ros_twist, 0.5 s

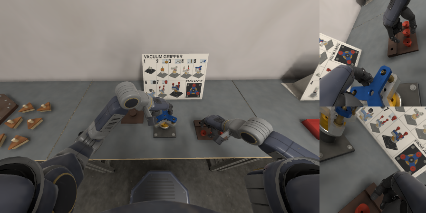R 354 -245 65, 0 0 -100, 92 39 0, 27, tips 15 18 124, 15 76 126, 6 44 74, -10 40 66, -22 39 59. L 390 -9 140, 1 -2 -100, -53 85 -2, 79, tips 15 -2 124, 23 -96 125, 7 -96 125, -10 -43 56, -22 -42 51. Base. Head 0 52. Camera 108 -1 589, 61 0 -79, 0 -100 0

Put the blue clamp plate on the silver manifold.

right_twist: {linear: {x: 0.000, y: 0.000, z: 0.000}, angular: {x: 0.00, y: 0.00, z: 0.00}}
right_gripper: {position: 0.027}
right_thumb: {thumb_x: 0.000, thumb_y: 0.000, thumb_z: 0.000}
right_index: {index_x: 0.000, index_y: 0.000, index_z: 0.000}
right_middle: {middle_x: 0.000, middle_y: 0.000, middle_z: 0.000}
right_ring: {ring_x: 0.000, ring_y: 0.000, ring_z: 0.000}
right_little: {little_x: 0.000, little_y: 0.000, little_z: 0.000}
left_twist: {linear: {x: -0.002, y: 0.001, z: -0.027}, angular: {x: 0.00, y: 0.00, z: 0.00}}
left_gripper: {position: 0.064}
left_thumb: {thumb_x: 0.000, thumb_y: 0.000, thumb_z: 0.000}
left_index: {index_x: 0.002, index_y: -0.002, index_z: 0.000}
left_middle: {middle_x: 0.000, middle_y: 0.000, middle_z: 0.000}
left_ring: {ring_x: 0.000, ring_y: 0.000, ring_z: 0.000}
left_little: {little_x: 0.000, little_y: 0.000, little_z: 0.000}
cmd_vel: {linear: {x: 0.000, y: 0.000}, angular: {z: 0.000}}
head: {pan: 0.00, tilt: 0.00}
